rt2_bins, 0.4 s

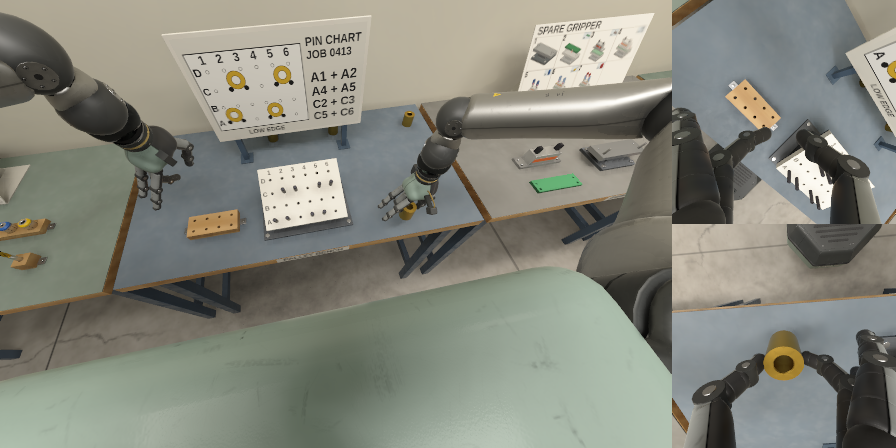R 461 -316 910, 2 0 -100, -1 100 0, 37, tips 0 -28 144, 23 85 142, 0 26 146, -23 85 142. L 578 280 1083, 36 4 -93, 67 -70 23, 28, tips 0 23 145, 23 -99 132, 0 -22 146, -23 -103 129. Base. Camera 119 -15 1511, 48 -9 -87, -20 -98 0

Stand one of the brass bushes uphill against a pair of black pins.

0 138 195 152 129 118 128 211 128 128 128 128 123 130 128 128 128 128 123 130 128 129 128 128 128 128 198 128 128 128 128 128 128 128 128 128 128 128 128 128 128 128
